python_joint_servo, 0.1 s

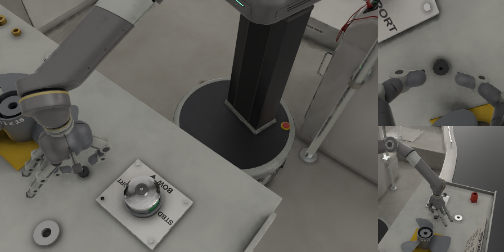R joints -30 67 -28 61 12 69 -8, 741 196 38, 0 0 -100, 99 -17 0, 42, tips 0 -34 158, 30 124 157, 0 31 160, -30 124 157. Torso joints 806. Camera 760 698 816, -33 -47 -82, -82 57 1
arm.servo_j([-0.528, 1.168, -0.496, 1.073, 0.215, 1.197, -0.144])
arm.gripper.move(0.042)
arm.move_thumb(0.000, -0.034, 0.158)
arm.move_index(0.030, 0.124, 0.157)
arm.move_middle(0.000, 0.031, 0.160)
arm.move_ring(-0.030, 0.124, 0.157)
torso.move(0.806)

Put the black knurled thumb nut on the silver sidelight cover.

arm.servo_j([-0.526, 1.199, -0.491, 1.060, 0.226, 1.169, -0.129])
arm.gripper.move(0.036)
arm.move_thumb(0.000, -0.031, 0.158)
arm.move_middle(0.000, 0.028, 0.159)
